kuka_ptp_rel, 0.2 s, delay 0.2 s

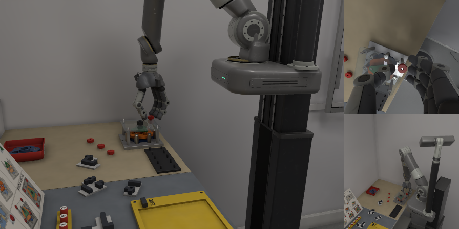R joints 7 36 -29 134 45 25 66, 370 -209 96, 0 0 -100, -89 -46 0, 32, tips 0 -29 176, 30 25 178, 0 27 178, -30 25 178. Torso joints 873. Base. Camera 500 1081 467, -16 -95 -28, -99 16 2

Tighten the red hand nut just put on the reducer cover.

PTP_REL {A1 6.15, A2 -1.14, A3 6.39, A4 0.21, A5 -8.00, A6 -2.59, A7 -17.28}
GRIP(30.9)
